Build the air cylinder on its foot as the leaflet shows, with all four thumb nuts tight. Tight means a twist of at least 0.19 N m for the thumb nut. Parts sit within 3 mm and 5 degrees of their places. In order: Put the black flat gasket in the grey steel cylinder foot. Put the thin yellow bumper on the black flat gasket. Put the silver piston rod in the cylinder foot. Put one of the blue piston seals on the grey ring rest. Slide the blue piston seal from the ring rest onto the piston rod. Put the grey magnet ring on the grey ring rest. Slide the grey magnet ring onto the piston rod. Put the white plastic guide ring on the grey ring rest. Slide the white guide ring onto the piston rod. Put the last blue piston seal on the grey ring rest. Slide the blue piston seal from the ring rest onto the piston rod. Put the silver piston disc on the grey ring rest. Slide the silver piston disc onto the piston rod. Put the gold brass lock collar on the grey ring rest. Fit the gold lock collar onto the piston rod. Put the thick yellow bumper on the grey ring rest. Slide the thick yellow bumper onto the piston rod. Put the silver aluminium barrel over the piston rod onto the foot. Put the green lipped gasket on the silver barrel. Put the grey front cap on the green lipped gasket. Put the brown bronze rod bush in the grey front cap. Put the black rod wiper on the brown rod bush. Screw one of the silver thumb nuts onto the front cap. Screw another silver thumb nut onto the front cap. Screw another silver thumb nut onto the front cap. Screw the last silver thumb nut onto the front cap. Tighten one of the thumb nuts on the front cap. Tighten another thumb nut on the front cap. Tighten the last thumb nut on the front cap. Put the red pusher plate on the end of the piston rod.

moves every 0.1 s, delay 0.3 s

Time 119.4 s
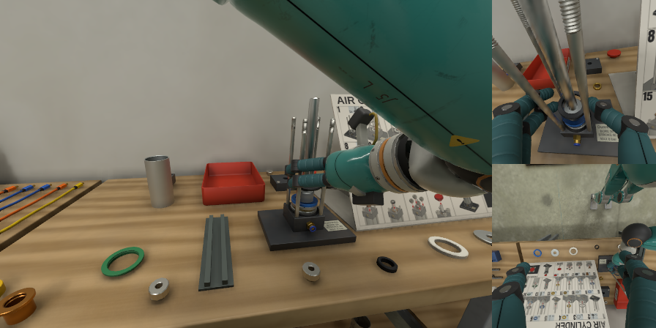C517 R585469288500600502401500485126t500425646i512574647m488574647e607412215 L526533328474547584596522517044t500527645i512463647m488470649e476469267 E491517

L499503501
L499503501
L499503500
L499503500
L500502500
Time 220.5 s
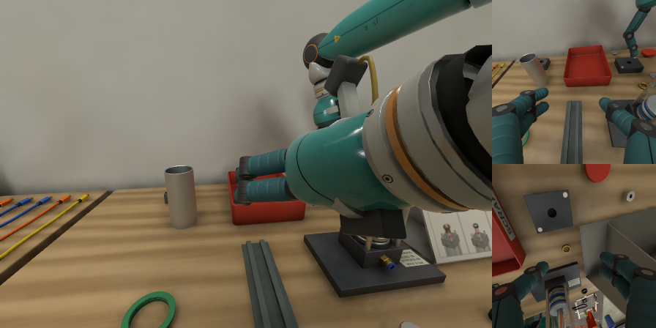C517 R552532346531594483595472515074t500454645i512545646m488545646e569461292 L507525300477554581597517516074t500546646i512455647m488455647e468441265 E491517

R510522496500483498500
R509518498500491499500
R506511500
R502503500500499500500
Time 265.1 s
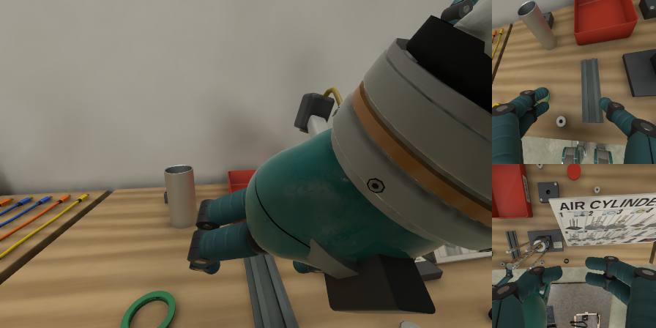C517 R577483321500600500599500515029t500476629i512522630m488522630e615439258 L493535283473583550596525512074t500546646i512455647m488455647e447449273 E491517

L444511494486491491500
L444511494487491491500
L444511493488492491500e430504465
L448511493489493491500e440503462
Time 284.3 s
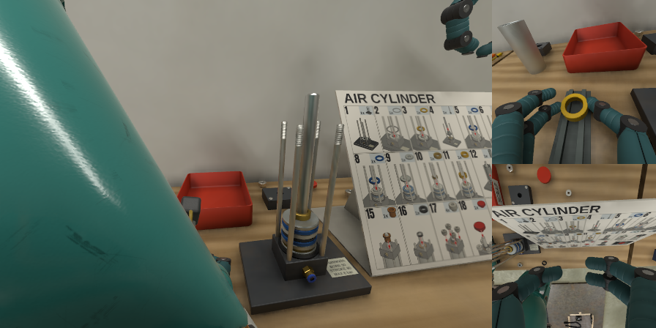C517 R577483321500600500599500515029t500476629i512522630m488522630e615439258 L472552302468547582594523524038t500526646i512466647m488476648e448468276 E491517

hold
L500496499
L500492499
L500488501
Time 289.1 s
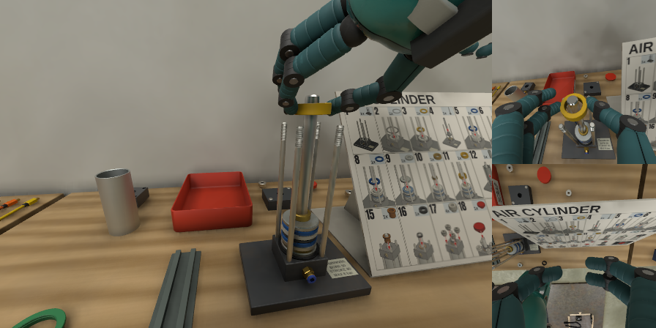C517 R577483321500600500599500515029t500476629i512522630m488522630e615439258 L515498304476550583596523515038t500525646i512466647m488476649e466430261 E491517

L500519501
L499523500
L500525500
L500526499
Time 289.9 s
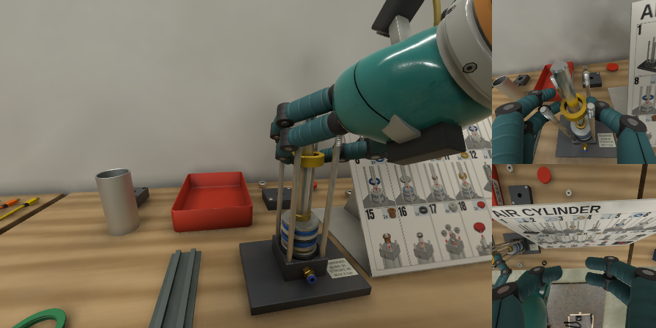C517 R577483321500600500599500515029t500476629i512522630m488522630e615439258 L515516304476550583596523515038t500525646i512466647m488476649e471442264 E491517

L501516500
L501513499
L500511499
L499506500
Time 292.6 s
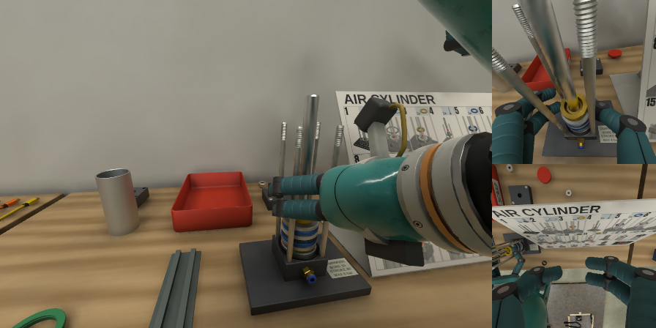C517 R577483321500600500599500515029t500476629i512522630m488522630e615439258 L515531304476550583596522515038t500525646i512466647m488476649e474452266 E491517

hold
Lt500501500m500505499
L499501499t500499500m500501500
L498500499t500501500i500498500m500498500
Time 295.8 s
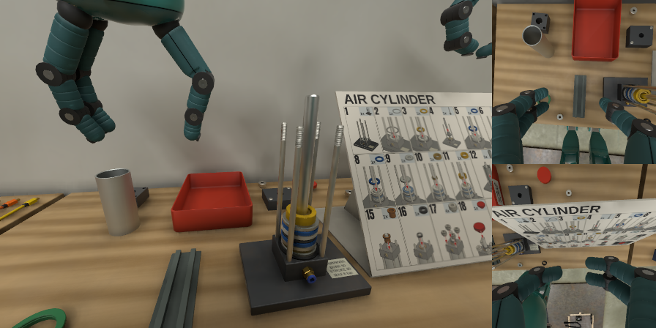C517 R577483321500600500599500515029t500476629i512522630m488522630e615439258 L464505300493598520599505513074t500546645i512455647m488455647e398444258 E491517

L470521510494499498500
L476522507497500499500
L482522505
L490520504
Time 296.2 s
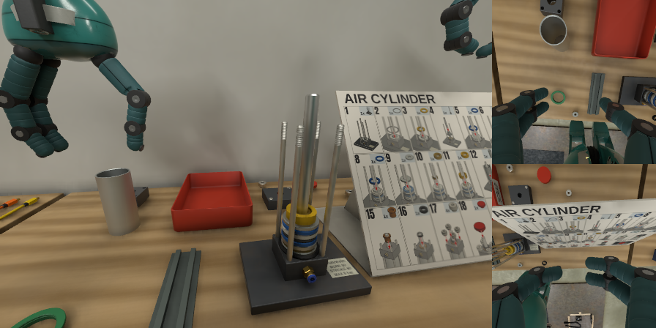C517 R577483321500600500599500515029t500476629i512522630m488522630e615439258 L446512305500600502599500515074t500546645i512455647m488455647e390450255 E491517

L496517503
L500511502
hold
L500500500
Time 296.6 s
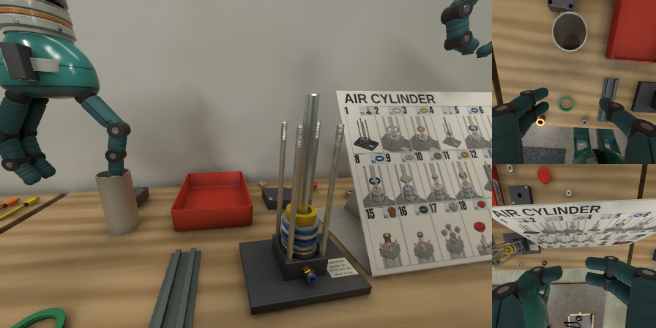C517 R577483321500600500599500515029t500476629i512522630m488522630e615439258 L440521307501600500599499515074t500546645i512455647m488455647e388455254 E491517

hold
hold
hold
L498499509t500498500i500502500m500501500
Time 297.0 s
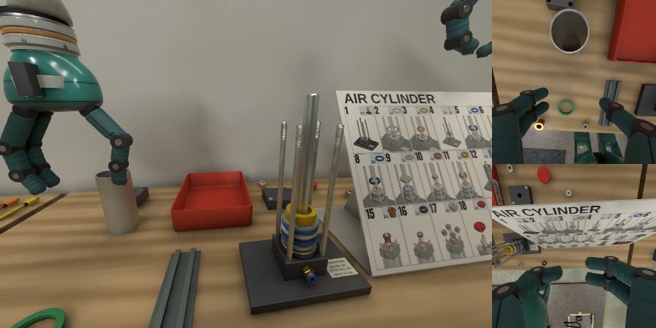C517 R577483321500600500599500515029t500476629i512522630m488522630e615439258 L440523308500600500599500515074t500546645i512455647m488455647e388455254 E491517

L496497519t500490500i500507500m500507500
L496496525t500497500i500502500m500502500
L495495528t500489499i500509499m500509499
L493494529t500503500i500499500m500499500
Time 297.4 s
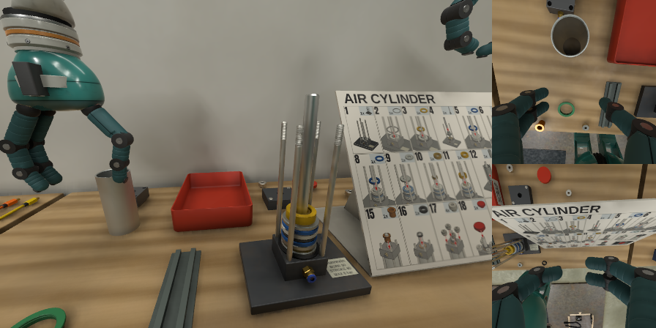C517 R577483321500600500599500515029t500476629i512522630m488522630e615439258 L439522312500600500599499515069t500543645i512457647m488456647e389456256 E491517

L491495528
L492498525m500497500
L494502522
L497508515
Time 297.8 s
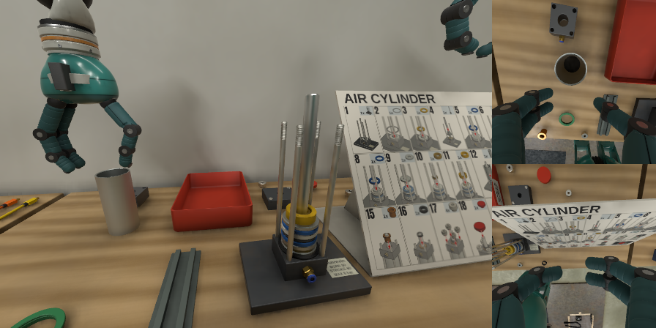C517 R577483321500600500599500515029t500476629i512522630m488522630e615439258 L436520324501600500599500515064t500541645i512459647m488459647e396457261 E491517

L498511507
L499508503
hold
hold
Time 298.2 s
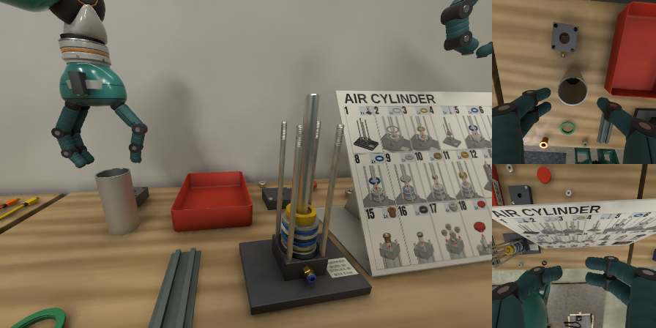C517 R577483321500600500599500515029t500476629i512522630m488522630e615439258 L434523330501600500599500515068t500543645i512458647m488458647e400460264 E491517

hold
hold
hold
L500501499
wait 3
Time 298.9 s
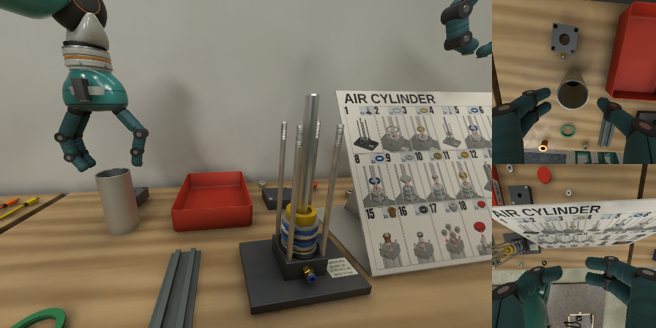C517 R577483321500600500599500515029t500476629i512522630m488522630e615439258 L434523331500600500599500515068t500543645i512458647m488458647e400460264 E491517

L499504500
L498509501500500501500
L499510501
L501508500
L501507500
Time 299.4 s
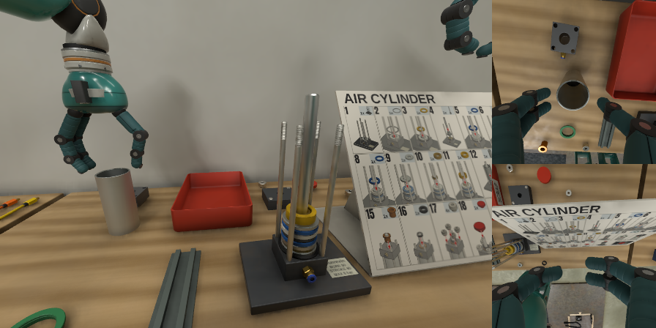C517 R577483321500600500599500515029t500476629i512522630m488522630e615439258 L433525331500600500599500515068t500543645i512458647m488458647e400461264 E491517

L500507500
L500504500
hold
hold
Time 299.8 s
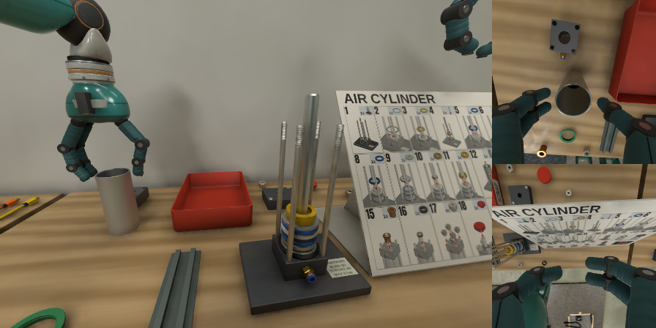C517 R577483321500600500599500515029t500476629i512522630m488522630e615439258 L434529331499600500599500515068t500543645i512458647m488458647e400463265 E491517

Lt500496500i500504500m500504500
Lt500495500i500505500m500505500
Lt500495500i500505500m500505500
Lt500495500i500505500m500505500
Lt500495500i500505500m500505500
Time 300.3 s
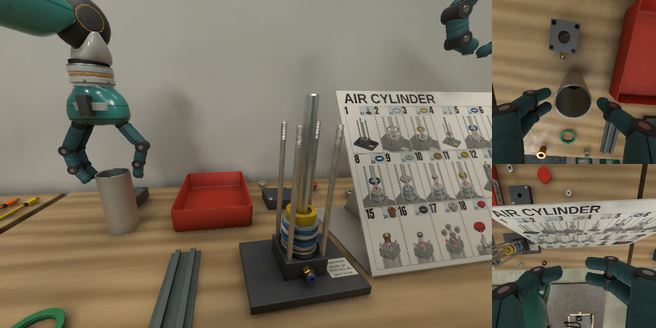C517 R577483321500600500599500515029t500476629i512522630m488522630e615439258 L434529331499600500599500515062t500540645i512461647m488461647e400463265 E491517

Lt500495500i500505500m500505500
Lt500495500i500505500m500505500
Lt500495500i500505500m500505500
Lt500497499i500503499m500502499
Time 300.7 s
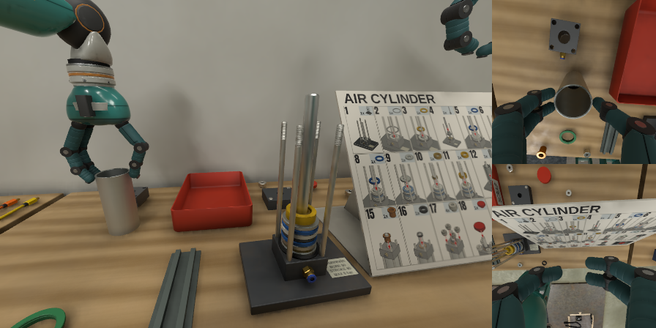C517 R577483321500600500599500515029t500476629i512522630m488522630e615439258 L434529331499600500599500515051t500535646i512466647m488466647e400463265 E491517

Lt500490498i500507499m500507499
Lt500484495i500512497m500512497
Lt500483495i500513497m500513497
Lt500483496i500514497m500514497
hold
L500500501
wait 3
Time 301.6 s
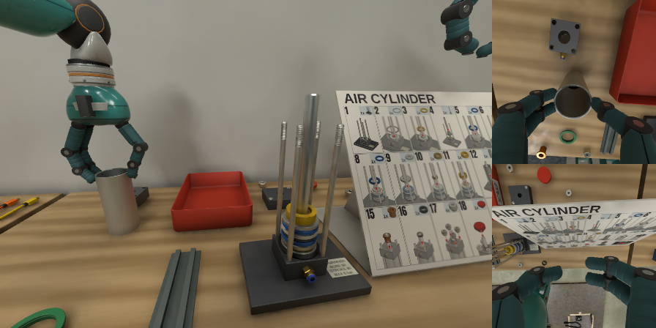C517 R577483321500600500599500515029t500476629i512522630m488522630e615439258 L434529331499600500599500515047t500532645i512468647m488468646e400463265 E491517

L500496500
L500491500
L501487501
L502486500
L505484498
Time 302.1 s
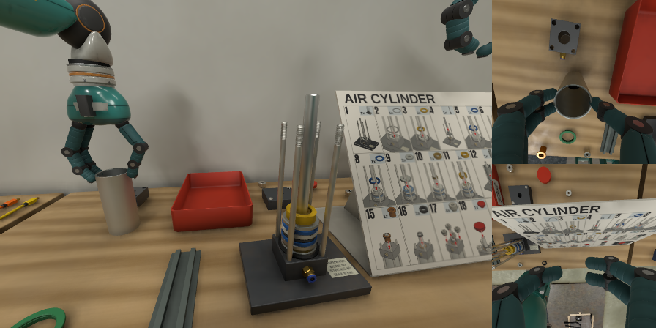C517 R577483321500600500599500515029t500476629i512522630m488522630e615439258 L434528331499600500599501515047t500532645i512468647m488468646e400462265 E491517

L507483496
L510482496e503487499
L512481496
L515480496
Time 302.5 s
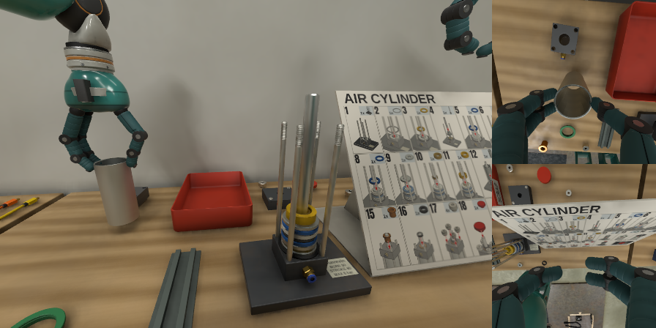C517 R577483321500600500599500515029t500476629i512522630m488522630e615439258 L435522331500600500599500515047t500532645i512468647m488468646e401459264 E491517

L517480495
L518479493
L519477492500499500500
L521475492
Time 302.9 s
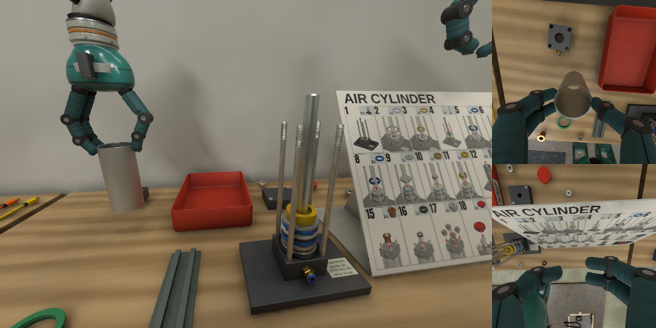C517 R577483321500600500599500515029t500476629i512522630m488522630e615439258 L441513329499600500599500515047t500532645i512468647m488468646e403453264 E491517

L523474492
L525473491
L528472489
L530470490
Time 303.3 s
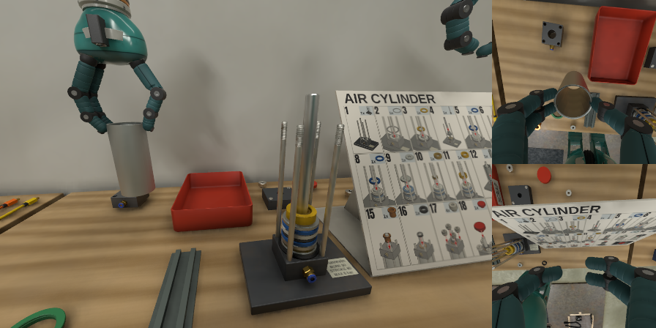C517 R577483321500600500599500515029t500476629i512522630m488522630e615439258 L449503325499600501599501516047t500532645i512468647m488468646e407448265 E491517

L532469491
L534469491
L536470489
L538470487
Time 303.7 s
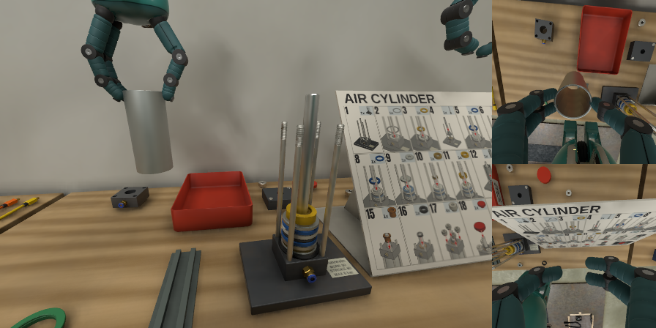C517 R577483321500600500599500515029t500476629i512522630m488522630e615439258 L462491321499600501599501516047t500532645i512468647m488468646e414441266 E491517

L540470486
L542472486
L543474486
L542476487
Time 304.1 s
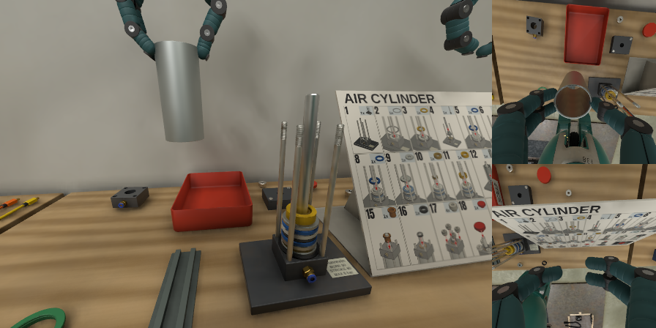C517 R577483321500600500599500515029t500476629i512522630m488522630e615439258 L478478316499600500599501516047t500532645i512468647m488468646e427434266 E491517

L540478487
L537481488500499500500
L535485490
L531490491
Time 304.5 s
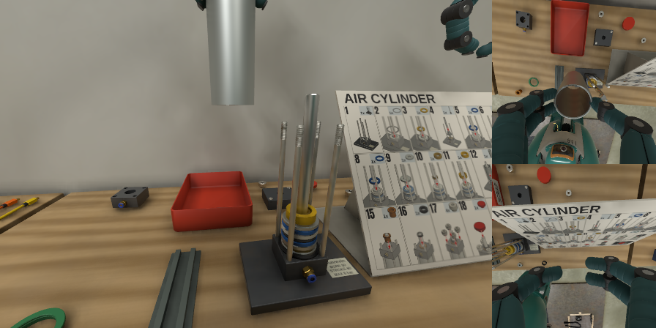C517 R577483321500600500599500515029t500476629i512522630m488522630e615439258 L496467310499600500599501516047t500532645i512468647m488468646e443429264 E491517

L526495493
L518502495
L512508496
L506507498
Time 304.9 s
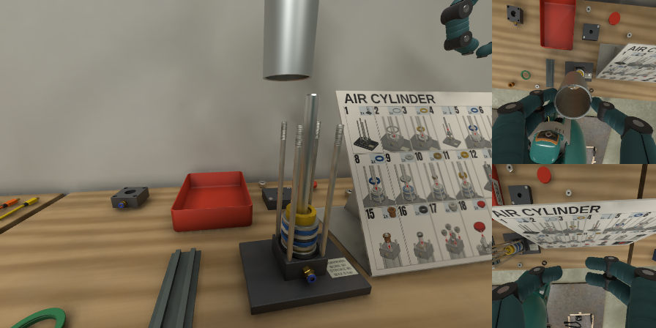C517 R577483321500600500599500515029t500476629i512522630m488522630e615439258 L511461306499600500599501517047t500532645i512468647m488468646e457427262 E491517

hold
hold
hold
hold
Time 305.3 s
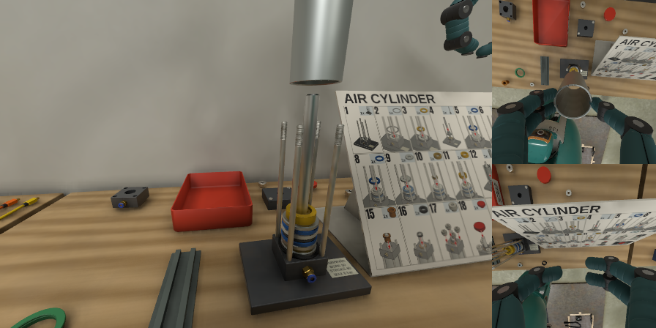C517 R577483321500600500599500515029t500476629i512522630m488522630e615439258 L515463304499600500599501517047t500532645i512468647m488468646e459428262 E491517

hold
L499499501
hold
hold
hold
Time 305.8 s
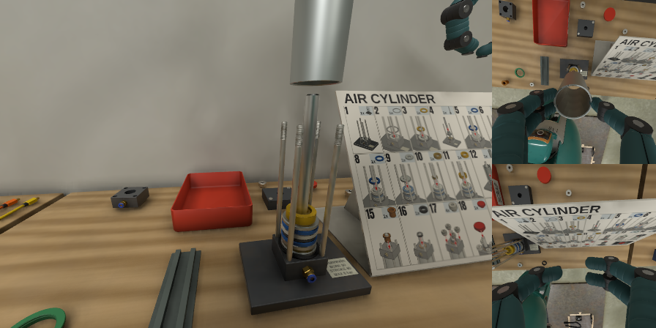C517 R577483321500600500599500515029t500476629i512522630m488522630e615439258 L515463304499600500599501517047t500532645i512468647m488468646e459428262 E491517

L501504498
L501509497
L500512499
L500513500e495502502
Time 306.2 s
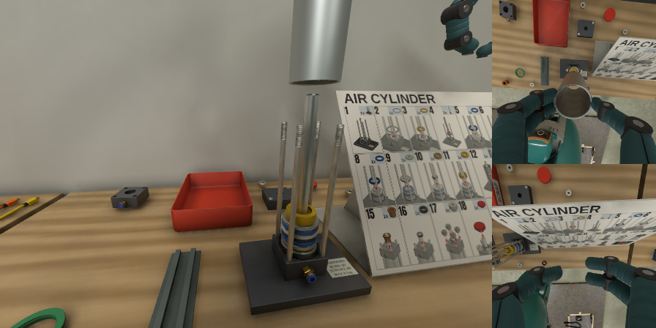C517 R577483321500600500599500515029t500476629i512522630m488522630e615439258 L515464304499600500599501517047t500532645i512468647m488468646e458428262 E491517

L500512500
L500510500
L499510500
L499507500
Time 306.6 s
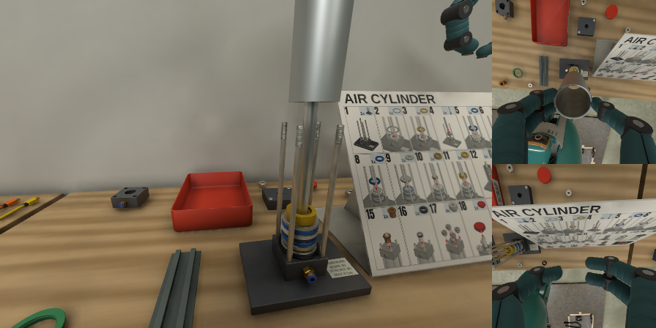C517 R577483321500600500599500515029t500476629i512522630m488522630e615439258 L515469304499600500599501517047t500532645i512468647m488468646e456430263 E491517

L500503500
hold
hold
hold
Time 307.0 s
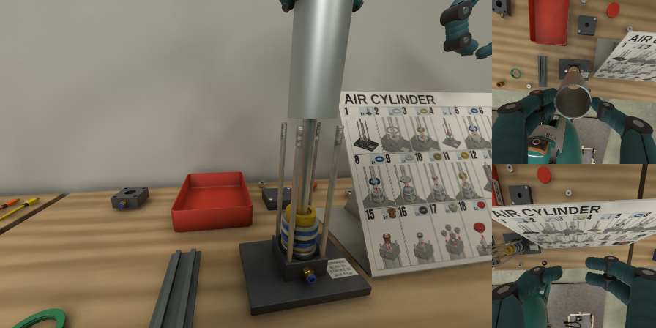C517 R577483321500600500599500515029t500476629i512522630m488522630e615439258 L515473304499600500599501517047t500532645i512468647m488468646e454431264 E491517

hold
L499501500
L499502500
L499502501
L499502500
L500502500
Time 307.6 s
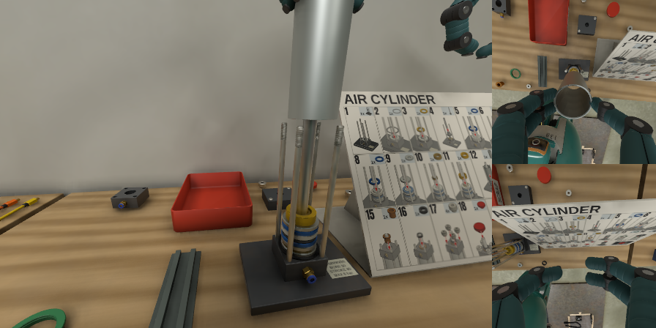C517 R577483321500600500599500515029t500476629i512522630m488522630e615439258 L515473304499600500599501517047t500532645i512468647m488468646e454431264 E491517

L500503500
L501504500
L501504500
L500504499
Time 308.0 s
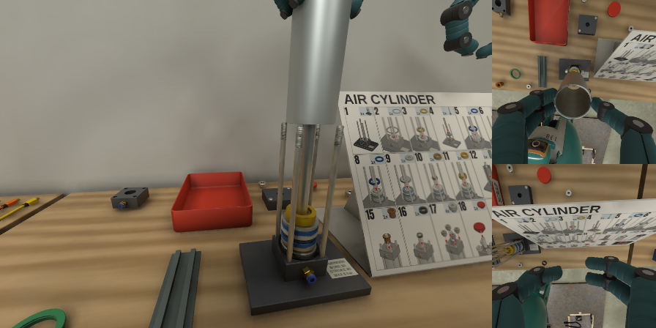C517 R577483321500600500599500515029t500476629i512522630m488522630e615439258 L515474304499600500599501517047t500532645i512468647m488468646e454432265 E491517

L500504499
hold
hold
hold
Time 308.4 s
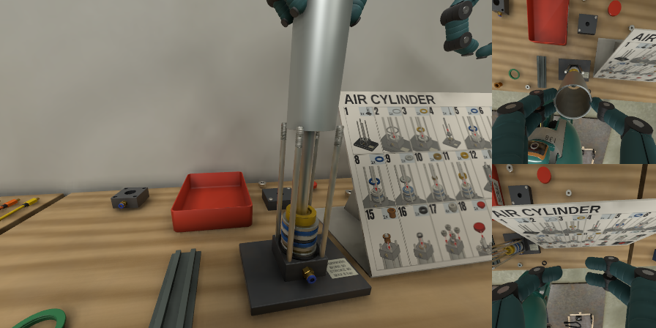C517 R577483321500600500599500515029t500476629i512522630m488522630e615439258 L515476304499600500599501517047t500532645i512468647m488468646e453432265 E491517

L500505501
L500510501
L500514501
L500516500
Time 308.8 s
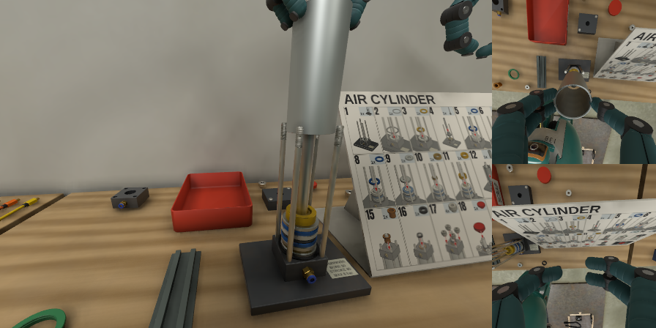C517 R577483321500600500599500515029t500476629i512522630m488522630e615439258 L515477304499600500599501517047t500532645i512468647m488468646e453433265 E491517

L500520500
L500523500
L500524500
L499525500
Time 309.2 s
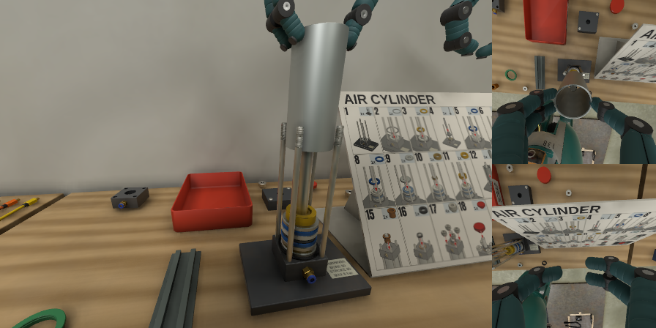C517 R577483321500600500599500515029t500476629i512522630m488522630e615439258 L515483304499600500599501517047t500532645i512468647m488468646e451436267 E491517

L499523500
L499521499
L500517500
L500514501
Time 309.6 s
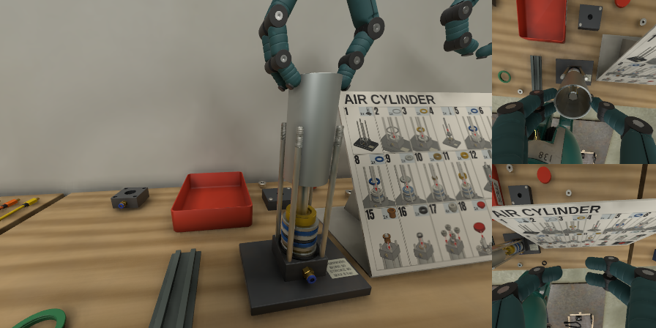C517 R577483321500600500599500515029t500476629i512522630m488522630e615439258 L515494304499600500599501517047t500532645i512468647m488468646e449441269 E491517

L500508500
hold
hold
hold
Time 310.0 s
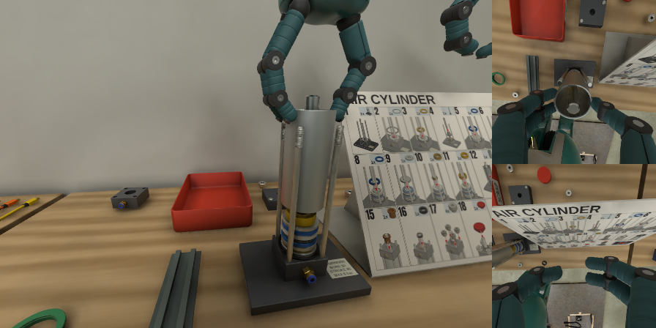C517 R577483321500600500599500515029t500476629i512522630m488522630e615439258 L515501304499600500599501517047t500532645i512468647m488468646e448444271 E491517

L500500500
L500501500
L501502499
L501502499
L500503499
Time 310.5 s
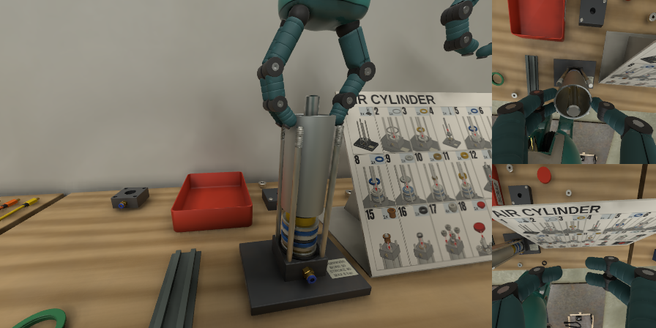C517 R577483321500600500599500515029t500476629i512522630m488522630e615439258 L515502304499600500599501517047t500532645i512468647m488468646e448444271 E491517

L500504500
L500505500
L500505499
L500505500
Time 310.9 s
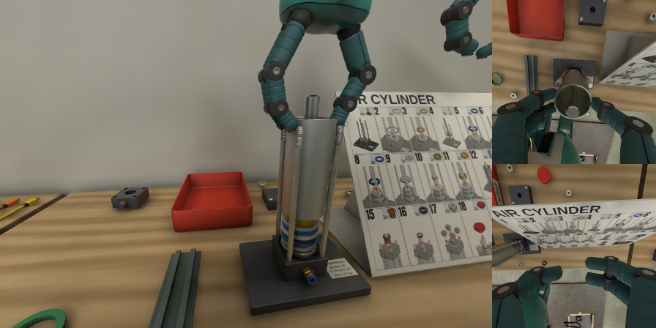C517 R577483321500600500599500515029t500476629i512522630m488522630e615439258 L515503304499600500599501517047t500532645i512468647m488468646e448445271 E491517

L500505501
L501505500
L501505500
L500505500
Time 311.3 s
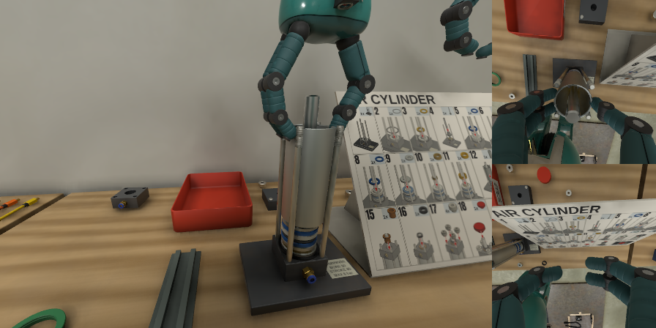C517 R577483321500600500599500515029t500476629i512522630m488522630e615439258 L515505304499600500599501517047t500532645i512468647m488468646e448446271 E491517

L500505500
L499505500
L499505500
L500504500
